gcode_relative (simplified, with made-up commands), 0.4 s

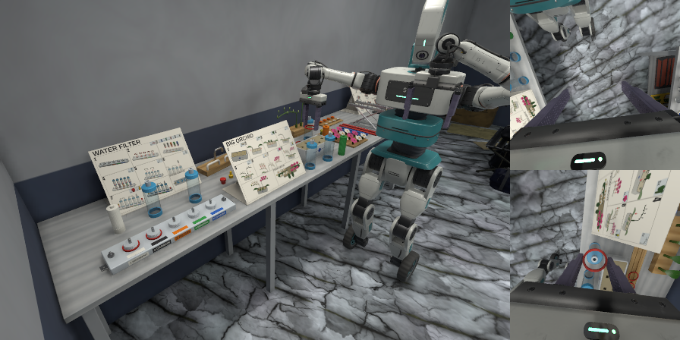R 439 -320 1049, 0 0 -100, 0 -100 0, 58. L 405 170 1186, 0 0 -100, 0 100 0, 128. Base. Camera 1513 471 1516, -58 -66 -48, -74 67 -2

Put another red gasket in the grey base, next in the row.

T1 G91 G1 X0.0 Y0.0 Z0.0 A0.0 B0.0 C0.0 S54.9
M100 (base) 89.9 0.0 0.0
